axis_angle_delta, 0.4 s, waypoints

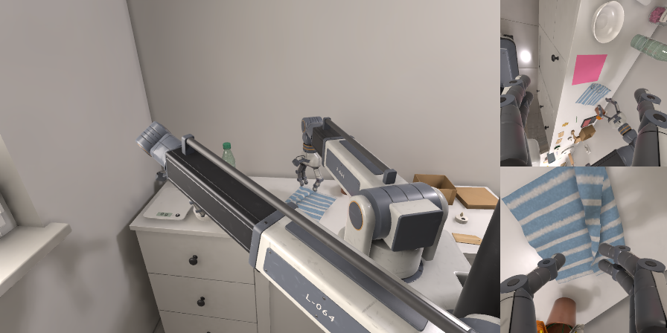R 215 -658 875, 0 2 -100, 70 -71 -1, 41, tips 0 -32 146, 12 26 147, -12 26 147. L 521 -327 1039, -21 -52 -83, 23 -85 47, 126, tips 0 75 145, 12 -74 147, -12 -74 147. Camera 242 363 1478, 18 -87 -46, -98 -18 -5

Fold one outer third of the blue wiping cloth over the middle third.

right position: 0.1 -1.4 -0.7; rotation: 0.01 0.00 -1.00 15.8; gripper: 2.5; thumb: 0.0 0.9 0.0; index: 0.0 -0.8 0.0; middle: 0.0 -1.0 0.0
left position: 0.0 0.0 0.0
